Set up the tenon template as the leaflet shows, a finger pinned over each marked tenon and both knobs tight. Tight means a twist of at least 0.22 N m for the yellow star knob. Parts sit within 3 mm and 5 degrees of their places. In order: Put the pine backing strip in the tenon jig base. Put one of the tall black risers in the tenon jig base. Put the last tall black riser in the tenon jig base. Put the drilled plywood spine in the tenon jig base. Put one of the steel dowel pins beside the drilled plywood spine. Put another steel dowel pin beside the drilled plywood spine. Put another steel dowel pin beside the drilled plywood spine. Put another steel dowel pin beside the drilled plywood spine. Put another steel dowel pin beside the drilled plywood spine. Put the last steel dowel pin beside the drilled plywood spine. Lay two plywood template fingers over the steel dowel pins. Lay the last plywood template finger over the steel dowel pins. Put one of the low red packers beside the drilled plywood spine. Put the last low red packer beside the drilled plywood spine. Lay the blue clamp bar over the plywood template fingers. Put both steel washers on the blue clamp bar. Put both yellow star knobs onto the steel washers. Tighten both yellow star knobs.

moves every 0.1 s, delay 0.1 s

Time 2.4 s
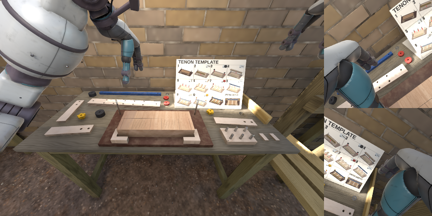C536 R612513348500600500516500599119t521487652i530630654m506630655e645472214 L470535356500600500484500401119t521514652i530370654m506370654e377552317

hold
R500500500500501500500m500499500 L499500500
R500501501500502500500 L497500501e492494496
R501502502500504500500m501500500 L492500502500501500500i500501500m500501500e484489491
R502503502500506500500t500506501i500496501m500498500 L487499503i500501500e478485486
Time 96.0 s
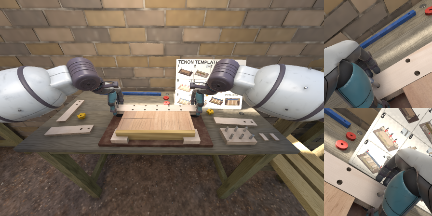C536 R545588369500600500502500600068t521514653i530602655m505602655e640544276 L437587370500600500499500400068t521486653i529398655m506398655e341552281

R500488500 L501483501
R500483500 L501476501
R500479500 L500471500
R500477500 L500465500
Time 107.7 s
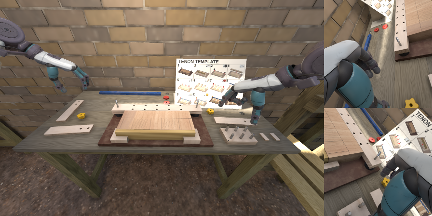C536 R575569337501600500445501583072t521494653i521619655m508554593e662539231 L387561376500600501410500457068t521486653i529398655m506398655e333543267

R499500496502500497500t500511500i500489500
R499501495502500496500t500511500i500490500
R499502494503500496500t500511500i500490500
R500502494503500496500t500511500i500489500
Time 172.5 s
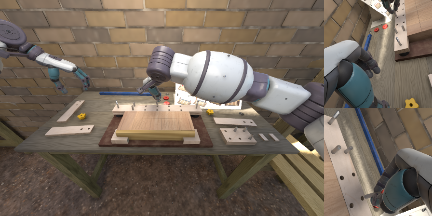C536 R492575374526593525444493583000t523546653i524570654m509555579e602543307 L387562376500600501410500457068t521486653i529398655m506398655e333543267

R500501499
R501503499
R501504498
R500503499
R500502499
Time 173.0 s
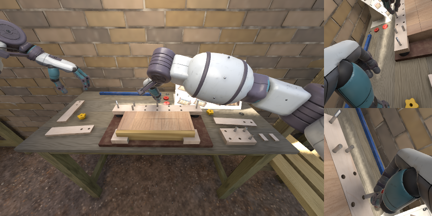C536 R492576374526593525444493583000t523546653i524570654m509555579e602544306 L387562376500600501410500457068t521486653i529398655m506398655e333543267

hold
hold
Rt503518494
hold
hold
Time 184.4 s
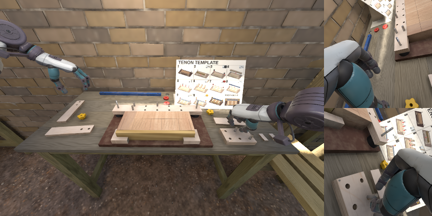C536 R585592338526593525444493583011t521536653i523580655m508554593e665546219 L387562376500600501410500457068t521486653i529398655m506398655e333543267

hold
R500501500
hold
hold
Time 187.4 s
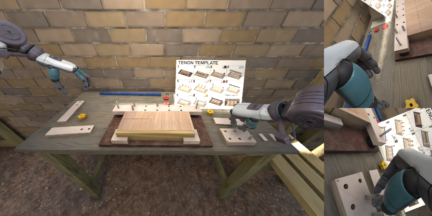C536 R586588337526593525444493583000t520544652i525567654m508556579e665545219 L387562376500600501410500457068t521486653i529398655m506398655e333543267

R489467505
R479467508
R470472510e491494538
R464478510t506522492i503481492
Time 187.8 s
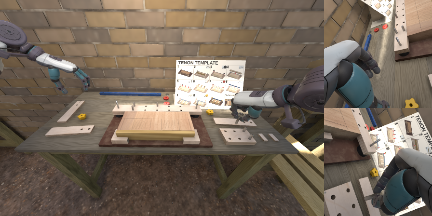C536 R580574340525593526444493583000t520544652i525567654m508556578e662543230 L387562376500600501410500457068t521486653i529398655m506398655e333544267

R460484508
R457487505
R456490504e482496545
R456492505
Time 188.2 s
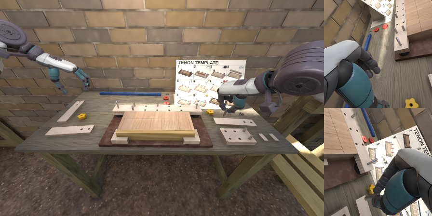C536 R563568343526593525444493583000t520544652i525567654m508556578e656542248 L387562376500600501410500457068t521486653i529398655m506398655e333544267

R455495506
R455497506
R455499507e473497543
R456499510e471496542
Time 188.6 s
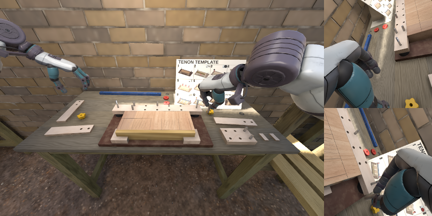C536 R544565345526593525444493583000t520544652i525567654m508556578e646541266 L387562376500600501410500457068t521486653i529398655m506398655e333543267

R457499513e469497541
R457502514t507522492e467500539
R458501516e466499537
R459500517e466498535
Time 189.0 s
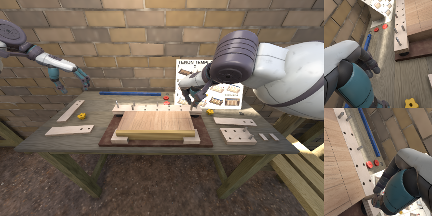C536 R527566351526593525444493583000t521544652i525567654m508556578e633541283 L387562376500600501410500457068t521486653i529398655m506398655e333543267

R460501518e465499533
R459501518e464499530
R460502516e465499527
R461503514e466500525
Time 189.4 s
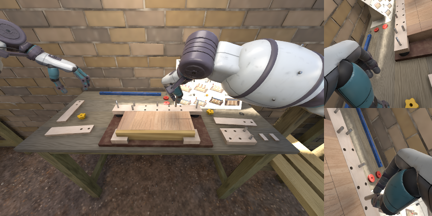C536 R510567359526593525445494583000t521544652i525567654m508556578e618540296 L387562376500600501410500457068t521486653i529398655m506398655e333543267

R465505512e470502521
R471508510e475503516
R478510507
R483511505
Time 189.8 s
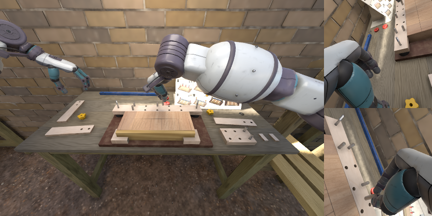C536 R496569363526593525444494583000t521544652i525567654m508556578e607540304 L387562376500600501410500457068t521486653i529398655m506398655e333543267

R488508504
R492506502
R496504501
R498504501
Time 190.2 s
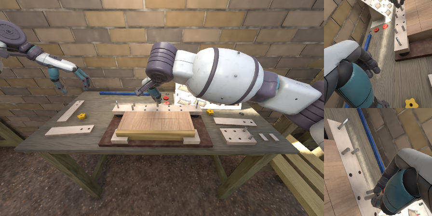C536 R492572365526593525444493583000t521544652i525567654m508556578e604542306 L387562376500600501410500457068t521486653i529398655m506398655e333543267

R499505501
R500505501
R500504500
R500503500
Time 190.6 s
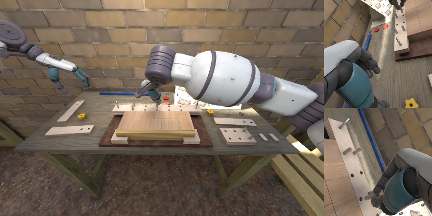C536 R491574365526593525444493583000t521544652i525567654m508556578e604543306 L387562376500600501410500457068t521486653i529398655m506398655e333543267

R500502499
hold
R500500500t507522492i503482493
hold
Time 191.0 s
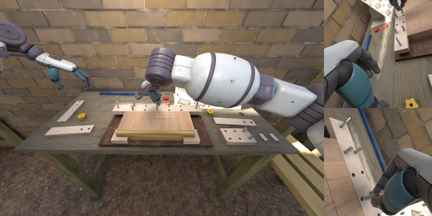C536 R491575365526593525444493583000t521544652i525567654m508556578e604544306 L387562376500600501410500457068t521486653i529398655m506398655e333543267

hold
hold
R500501500499500500500
R500502500
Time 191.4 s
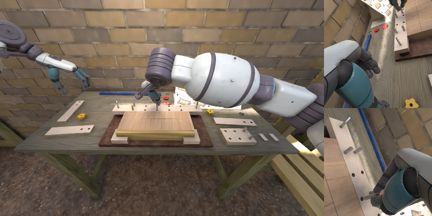C536 R491575365526593525444493583000t522544652i525568655m508556578e604544306 L387562376500600501410500457068t521486653i529398655m506398655e333543267

R500503500499500501500
R500504500499500502500i504480491
R500504500498500502500
hold
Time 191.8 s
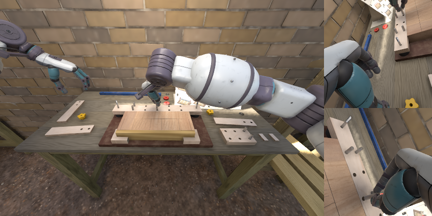C536 R491576365524594524444493583000t523544652i525568655m508556578e604545305 L387562376500600501410500457068t521486653i529398655m506398655e333543267

hold
R500500500t504515495i500486495
Rt503508498i499492498
hold
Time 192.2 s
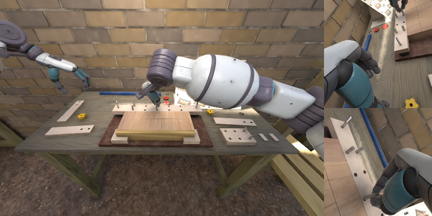C536 R491576365524595523444494583000t523544652i525569655m508556578e604546305 L387562376500600501410500457068t521486653i529398655m506398655e333543267

hold
hold
R501500500
R502500501
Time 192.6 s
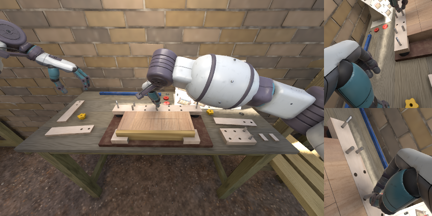C536 R491576365524594523444494583000t525544653i524569655m508556578e604546305 L387562376500600501410500457068t521486653i529398655m506398655e333543267

R502500501t500511497i502488496
Rt500512497
R500501500i502487496
R500502500t500512496i502487495
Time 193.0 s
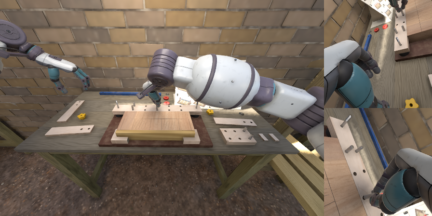C536 R492576365524594523444494583000t525544653i524569655m508556578e604546305 L387562376500600501410500457068t521486653i529398655m506398655e333543267

R500503500t500512496i503486495
R500503500t500513496i503485495
R500503500
R501503500t500514495i502484494
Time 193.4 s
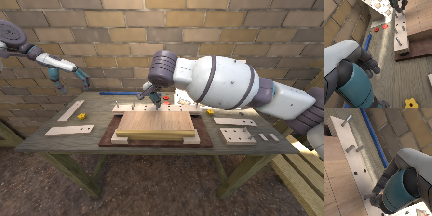C536 R492578365524594523444494583000t524545653i525569655m508556578e605546305 L387562376500600501410500457068t521486653i529398655m506398655e333543267

R501503500
R501503500
R500504500
R500504500e501499500
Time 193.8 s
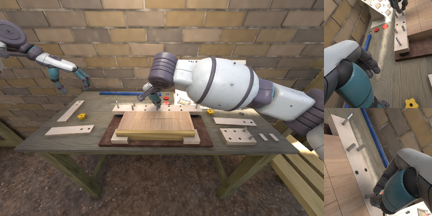C536 R492579365524594523444494583000t524544653i525569655m508556578e605547305 L387562376500600501410500457068t521486653i529398655m506398655e333543267

R500504500
R500503500
R500503500
R500503499t499514495
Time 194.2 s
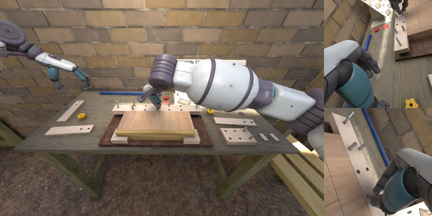C536 R492580365524594523444494583000t524544653i525569655m508556578e605547305 L387562376500600501410500457068t521486653i529398655m506398655e333543267

R500504499
R500504500
R501504500t500515495i503483494
R501504500t500517494i503481492
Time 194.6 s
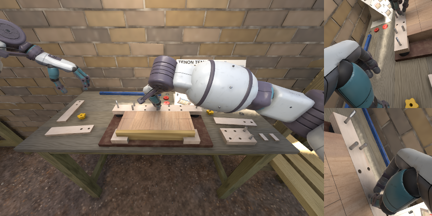C536 R492581365523594523444494583000t523544652i525569655m508556578e605548305 L387562376500600501410500457068t521486653i529398655m506398655e333543267

Rt501520493i504479491
R500500501t501522492i504476490
hold
hold
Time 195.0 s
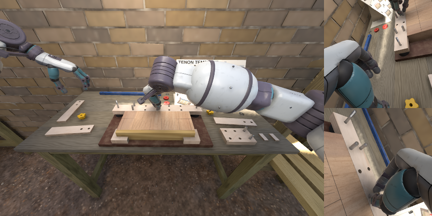C536 R492581365523594523444494583000t522546652i532567655m508556578e605548305 L387562376500600501410500457068t521486653i529398655m506398655e333543267

Rt505521493
Rt505519493i495486493
hold
Ri496493497
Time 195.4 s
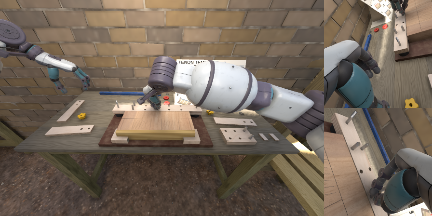C536 R492581365523595522444494583000t519551651i532552649m508556578e605548305 L387562376500600501410500457068t521486653i529398655m506398655e333543267

R499500502i496496498
R500500501i497494497
Rt507515495i500493496
R501500503t508515495i501492496
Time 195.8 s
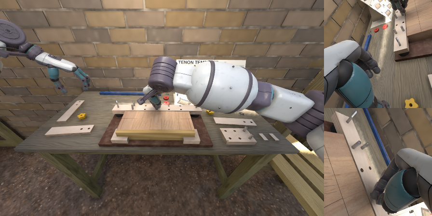C536 R492581364524595523444494583000t515553650i528552650m508556578e605548305 L387562376500600501410500457068t521486653i529398655m506398655e333543267

hold
hold
hold
hold
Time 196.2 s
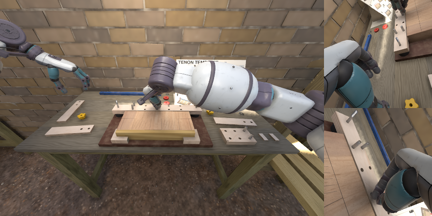C536 R492581364524595523444494583000t514553650i527551650m508556578e605548305 L387562376500600501410500457068t521486653i529398655m506398655e333543267

Rt509513496i501495498m500499501
R500499504t508501500i499508502m500499506
Rt507488502i496524505m500500509
Rt506484503i495530506m500499512
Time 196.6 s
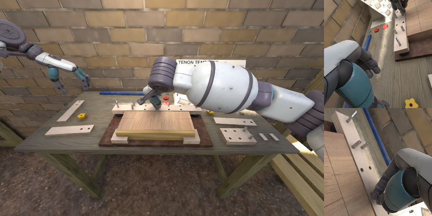C536 R492581364524595523444494583000t515552650i528552649m508555582e605548305 L387562376500600501410500457068t521486653i529398655m506398655e333543267

Ri495531506m500499509
Rt506492502i495532507
R501500507i494537508
Ri493540508
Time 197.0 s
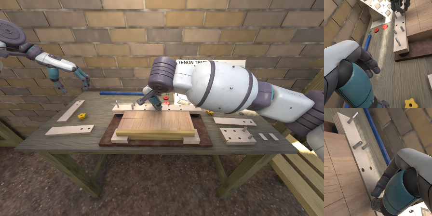C536 R491581364524595523444494583000t521537653i527558647m508554592e605548305 L387561376500600501410500457068t521486653i529398655m506398655e333543268

Ri493544508
Rt500499500i492547508
Ri492550507
Ri492552507
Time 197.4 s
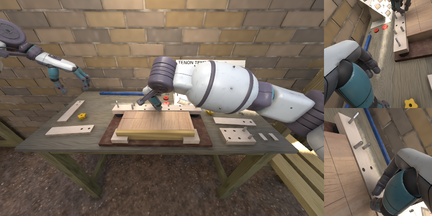C536 R491581363524595522444494583001t521537653i526561648m508554593e605548305 L387561376500600501410500457068t521486653i529398655m506398655e333544268

Ri492553506
R500500512i491554506
Ri491555506
hold
Ri492556505
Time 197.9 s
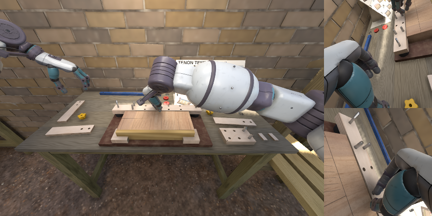C536 R492581363524595522444495583002t521536653i526564649m508554593e605548306 L387561376500600501410500457068t521486653i529398655m506398655e333544268

R501501512i492555505
R502501508
R503501504
R504501503
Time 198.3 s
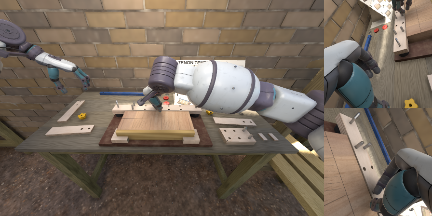C536 R492580361524595522444495583004t521536653i525568652m508554593e606548305 L387561376500600501410500457068t521486653i529398655m506398655e333544268

R504502503
R503502503
R503502503
R502502504
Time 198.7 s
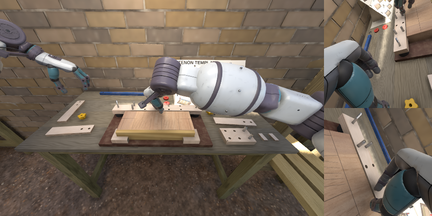C536 R493580358523595523444494582010t521536653i523580655m508554593e608548304 L387561376500600501410500457068t521486653i529398655m506398655e333544268

R501502506i495537499
hold
Ri495533498
Ri495532499
Ri495531499
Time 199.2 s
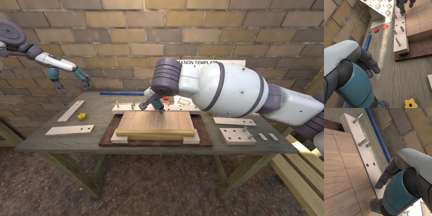C536 R494581357523595523444494583013t521536653i523584655m509554593e608548303 L387561376500600501410500457068t521486653i529398655m506398655e333543268

hold
Ri495530500
R501501506i495529500
R502501503
R503501501i496527500
R503501500i496524500
R503501500i497520500
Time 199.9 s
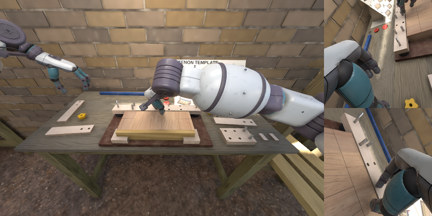C536 R495581356523595523444494583016t521536653i522589656m509554593e610549302 L387562376500600501410500457068t521486653i529398655m506398655e333543267

R502501500i497516500
R501500501i497512500
Ri498508500
R500500503i499504500
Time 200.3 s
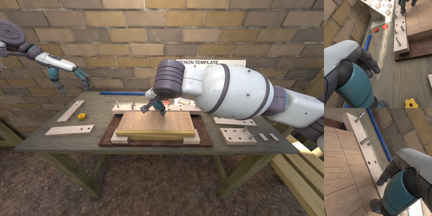C536 R495581354523595523444494583018t521536653i521595656m509554593e610549302 L387562376500600501410500457068t521486653i529398655m506398655e333543267

Ri499501500
Ri499498500
Ri500496500
Ri500495500
